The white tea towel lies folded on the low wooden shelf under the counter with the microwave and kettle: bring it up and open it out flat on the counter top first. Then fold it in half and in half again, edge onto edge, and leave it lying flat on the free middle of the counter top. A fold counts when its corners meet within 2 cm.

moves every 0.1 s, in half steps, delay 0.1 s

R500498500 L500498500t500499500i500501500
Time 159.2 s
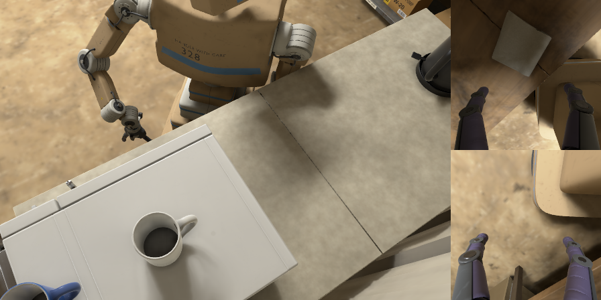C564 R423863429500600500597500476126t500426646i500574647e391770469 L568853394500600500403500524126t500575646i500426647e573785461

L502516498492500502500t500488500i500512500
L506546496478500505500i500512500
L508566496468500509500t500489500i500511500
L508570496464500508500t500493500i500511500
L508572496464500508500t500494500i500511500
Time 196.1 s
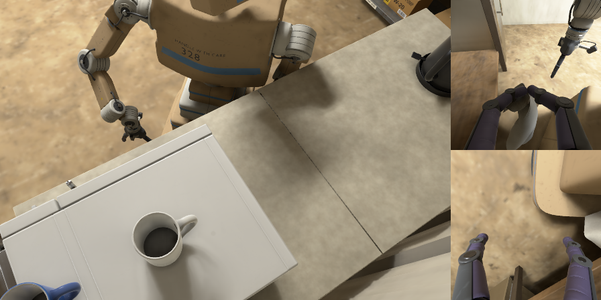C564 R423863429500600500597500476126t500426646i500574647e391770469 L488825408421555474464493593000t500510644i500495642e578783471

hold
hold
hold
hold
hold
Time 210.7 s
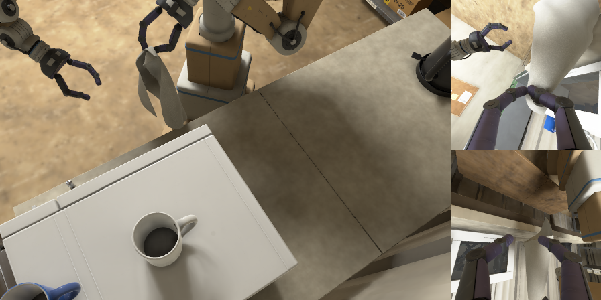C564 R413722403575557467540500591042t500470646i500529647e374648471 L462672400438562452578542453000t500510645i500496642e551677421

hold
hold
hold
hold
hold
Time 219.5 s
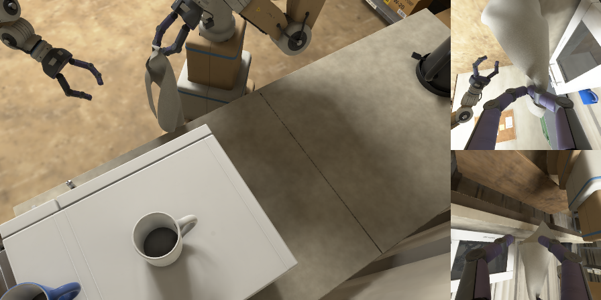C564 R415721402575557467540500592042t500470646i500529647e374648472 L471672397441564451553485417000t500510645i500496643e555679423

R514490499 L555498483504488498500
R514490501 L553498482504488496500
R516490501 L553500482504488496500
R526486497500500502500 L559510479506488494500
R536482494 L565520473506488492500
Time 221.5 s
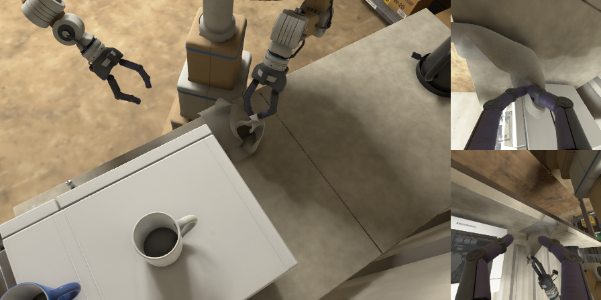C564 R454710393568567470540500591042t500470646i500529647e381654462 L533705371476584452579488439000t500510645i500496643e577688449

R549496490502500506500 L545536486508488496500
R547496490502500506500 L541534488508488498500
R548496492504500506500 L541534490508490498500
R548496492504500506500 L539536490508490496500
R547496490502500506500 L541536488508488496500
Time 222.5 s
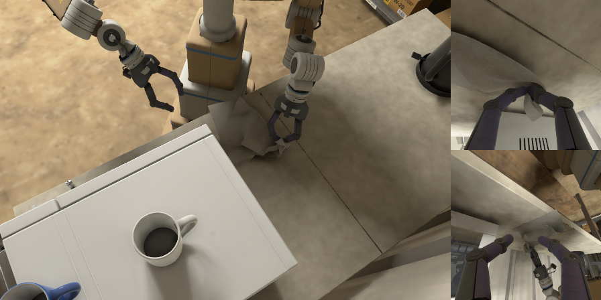C564 R477709387561574473540500592042t500470646i500529647e396658445 L552723364486591462587493452000t500510645i500495643e569688451

R500496504500500500500
R500498502
hold
L500498500
hold
L500496500
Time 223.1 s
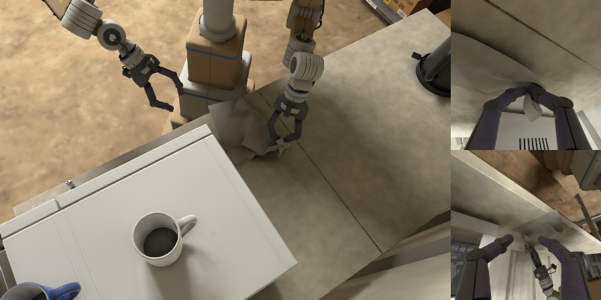C564 R477709387561574473540500592042t500470646i500529647e396657444 L552723364487591461588492452000t500510645i500495643e569689451

hold
hold
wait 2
R534514494502498504500t500503500i500496499
R569530483502496508500t500510498i500485496
R583534480504496508500t500504499i500494499
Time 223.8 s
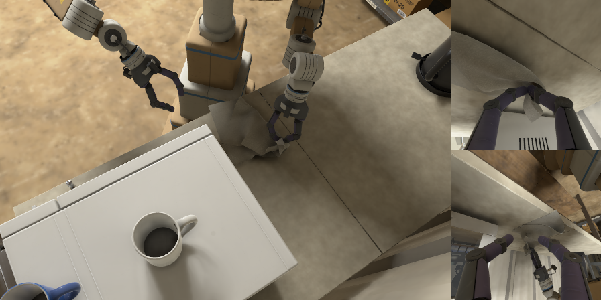C564 R479711387561575474540500592041t500471646i500528647e398658443 L552723364487591461588492452000t500510645i500495643e569688451

R585534480504496508500t500511497i500484496
R581534480502496510500t500498501i500505502
R579534482502496510500
R579534482502496510500
R575534481502496508500
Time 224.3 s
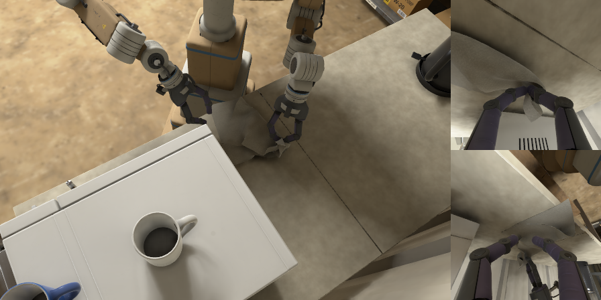C564 R501721381555581479536500593027t500477645i500520646e421659431 L552723364487591461588492452000t500510645i500495643e570689451

R559534487502498506500
R538532492
R526530495
R524528497
R514518499
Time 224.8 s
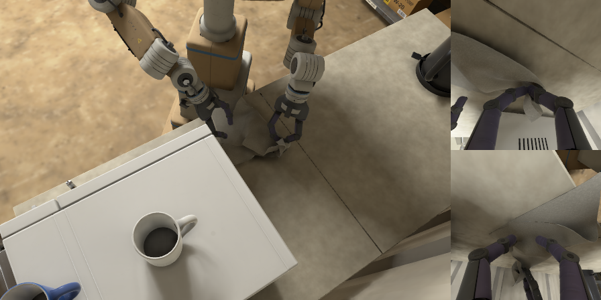C564 R515731377552583482533500594032t500475646i500524647e441656427 L552723364487591461588493452000t500510645i500495643e569689451

R504510502
hold
R498500504
hold
hold
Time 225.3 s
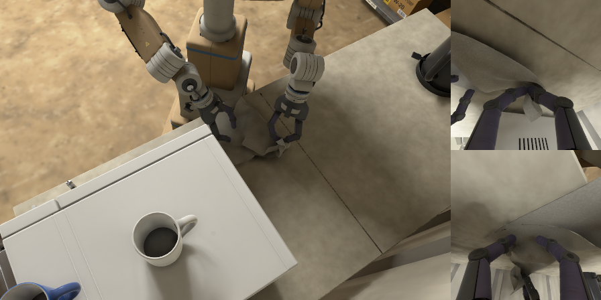C564 R517734376552583481534500594032t500475646i500524647e446657428 L552723364487591461588493452000t500510645i500495643e569688451

hold
hold
R496496504
R494496504
hold
hold
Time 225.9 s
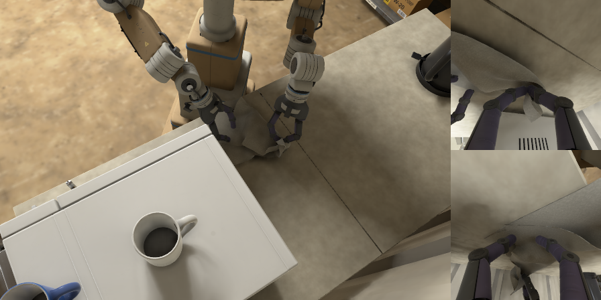C564 R517734376552583481534500594032t500475646i500524647e445657428 L552723364487591461588493452000t500510645i500495643e569688451

hold
R496506504
R496514504
R496510502
R498502502
hold
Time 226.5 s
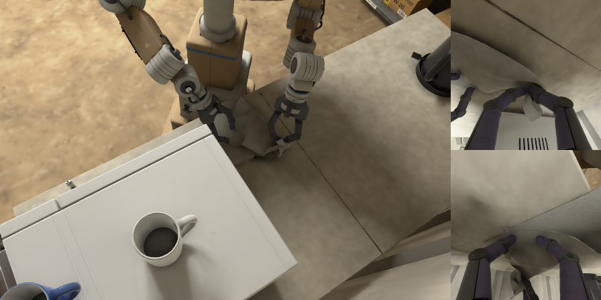C564 R516736376552583481534500594032t500476646i500524647e446657428 L552723364487591461588493452000t500510645i500495643e569688451

hold
Rt500499501
Rt500504500i500495500
hold
Rt500505500i500495500
Rt500504500i500495500
Rt500504500i500495500
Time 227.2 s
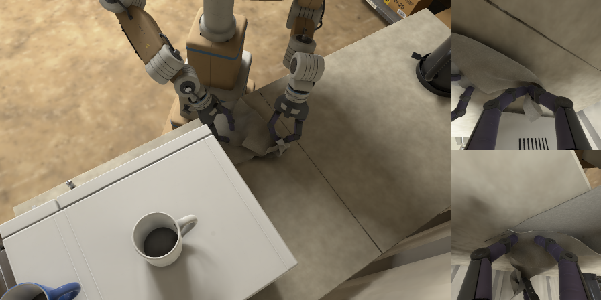C564 R516736376552583481534500594026t500479646i500521647e446657428 L552723364487591461588493452000t500510645i500495643e569688451

Rt500504500i500495500
Rt500504500i500494500
Rt500505500
Rt500505500i500493499
Rt500506500i500497499
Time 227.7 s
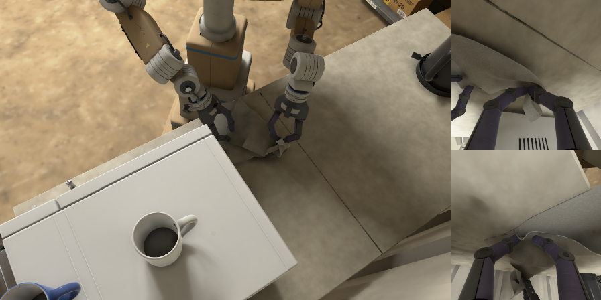C564 R516736376552583481534500594018t500483646i500518647e446657428 L552723364487591461588493452000t500510645i500495643e569688451

Rt500502499i500497499
R498502506t500511496i500484494
Rt500519491i500471486
Rt500525487i500464479
hold
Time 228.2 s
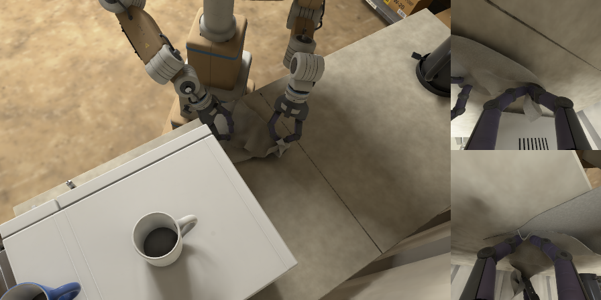C564 R516736376552583481534500594010t500487646i500514646e446657428 L552723364487591461588493452000t500510645i500495643e569688451

hold
Ri500475485
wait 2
Rt500518490
hold
R498492504
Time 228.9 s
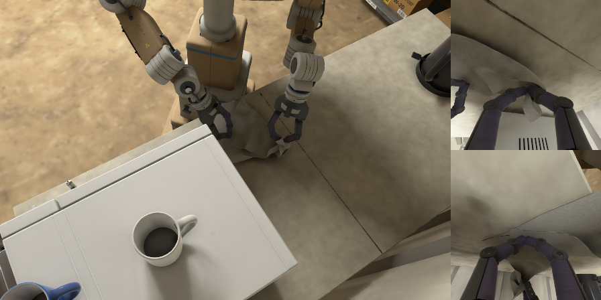C564 R516737376552583481534500594000t500494643i500504643e446657428 L552723364487591461588493452000t500510645i500495643e569688451

R500480506
R500470506i500474484
R498466506
R500466508t500499503i500502504
R500466508
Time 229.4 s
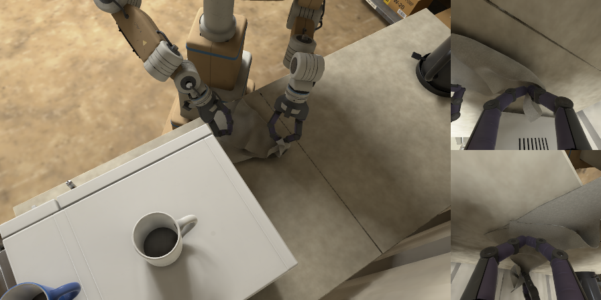C564 R516732377552583481534500594000t500494643i500504643e443657428 L552723364487591461588493452000t500510645i500495643e569688451

R500470506t500501502i500500503
R500480504t500506498i500492497
Rt500516492i500478488
Rt500520489i500472483
R498498504t500513494i500482491
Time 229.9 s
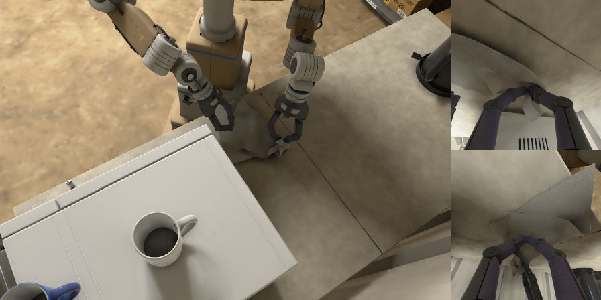C564 R517727377552583481534500594000t500494646i500505646e440656427 L552723364487591461588493452000t500510645i500495643e569688451

Rt500504498i500493497
Rt500502499i500497499
Rt500500499i500499499
Rt500491500i500508500
Rt500482500i500519500
Rt500479500i500522500
Rt500486500
Ri500508500
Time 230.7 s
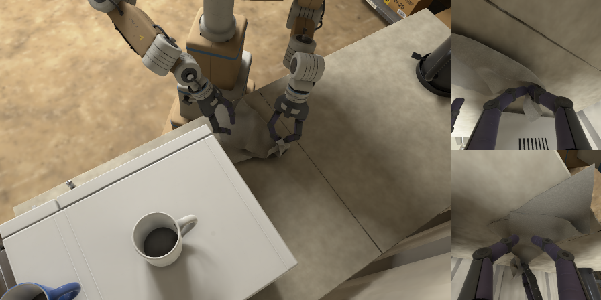C564 R516727377552583481534500594027t500477646i500520647e440656427 L552723364487591461588493452000t500510645i500495643e569688451

Rt500499500
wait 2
Rt500501500i500499500
R502508504500506502500
R506532508502516504500
R507542512502520504500
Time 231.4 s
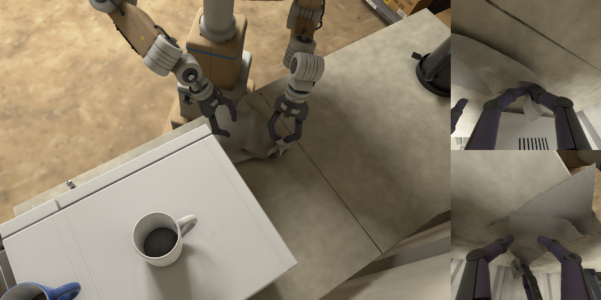C564 R517729378551584480537500593039t500472646i500528647e441656427 L552723364487591461588493452000t500510645i500495643e569688451

R504528508
R498510504
R498502502
hold
hold
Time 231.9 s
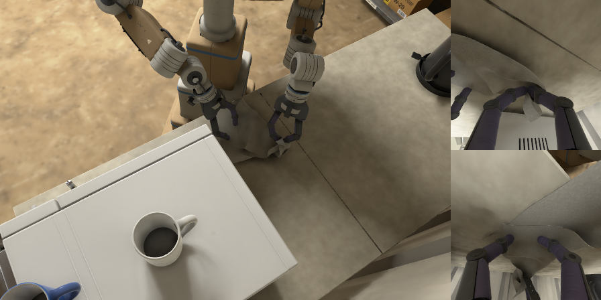C564 R518734378548585477543500590039t500472646i500527647e444660430 L552723364487591461588493452000t500510645i500495643e569688451

hold
R498504504
R498512504
R500510504
hold
hold
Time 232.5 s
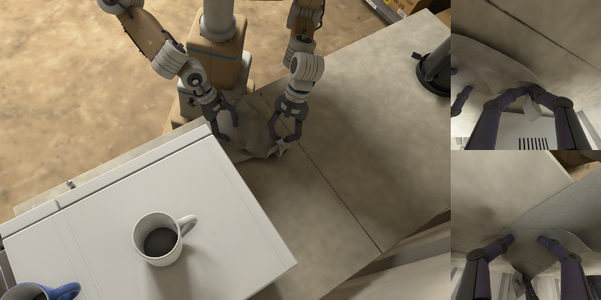C564 R518736378548585477543500590039t500472646i500527647e444660430 L552723364487591461588493452000t500510645i500495643e569688451

R498502504t500505500i500495500
R498504504
Rt500505500i500495500
Rt500505500i500495500
Rt500505500i500495500
R498504504t500505500i500495500
Rt500500499i500494500
